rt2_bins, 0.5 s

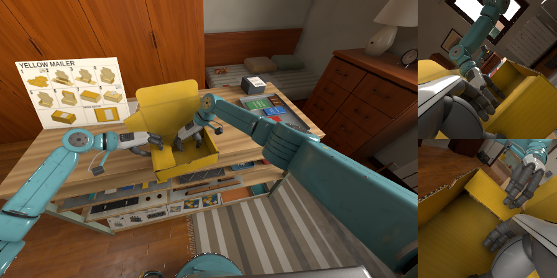R 559 51 837, 1 0 -100, -15 99 0, 52, tips 17 13 124, 21 80 125, 4 81 125. L 513 173 888, 24 -38 -89, -28 85 -44, 33, tips 16 -16 124, 21 -64 125, 4 -64 125. Base. Head -4 48. Camera 155 -6 1332, 67 -5 -74, -7 -100 0

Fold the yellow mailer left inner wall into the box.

0 128 128 128 128 128 128 114 127 128 128 128 129 128 128 128 128 131 127 119 179 139 128 174 128 128 128 128 128 128 128 128 127 128 128 128 128 128
